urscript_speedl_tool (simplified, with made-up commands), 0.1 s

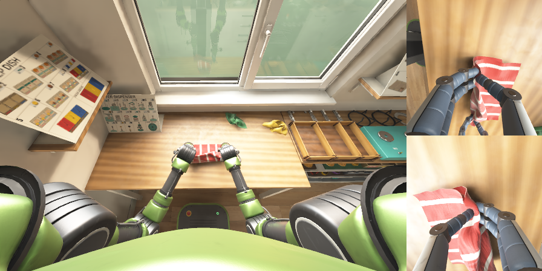R 137 874 365, 0 100 0, -8 0 -100, 0, tips 0 -9 146, 12 8 149, -12 7 147. L -84 814 335, 0 100 0, -7 0 100, 0, tips 0 11 145, 12 -1 145, -12 0 146. Base. Head 0 58. Camera 1708, 0 85 53, 100 0 0

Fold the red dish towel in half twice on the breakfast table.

right: speedl(in_tool([0.003, 0.071, 0.038, 0.00, 0.00, 0.00]), a=5)
right: rq_move(255)
right: set_thumb([0.000, 0.000, 0.000])
right: set_index([0.000, 0.000, 0.000])
right: set_middle([0.000, 0.000, 0.000])
left: speedl(in_tool([0.018, -0.112, 0.112, 0.00, 0.00, 0.00]), a=5)
left: rq_move(255)
left: set_thumb([0.000, 0.000, 0.000])
left: set_index([0.000, 0.000, 0.000])
left: set_middle([0.000, 0.000, 0.000])
set_base([0.000, 0.000, 0.00])
set_head([0.00, 0.00])
